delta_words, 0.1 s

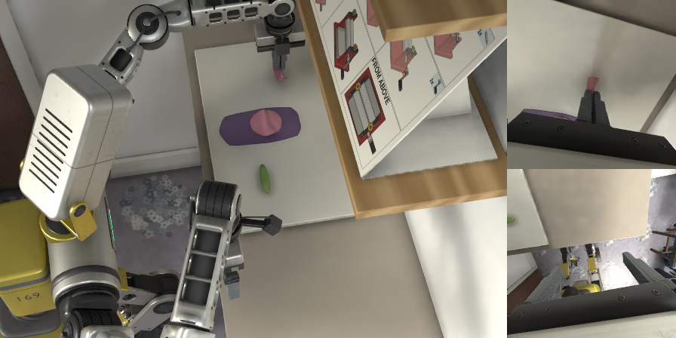R -83 1212 621, 0 100 0, 23 0 -97, 110. L 23 1369 1230, 0 100 0, 99 0 16, 4. Base. Camera 2274, -2 83 56, 100 3 0

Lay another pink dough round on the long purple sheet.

R right 0 L left 7 up 3 near 14 tipaway 0 open 1 B500500500
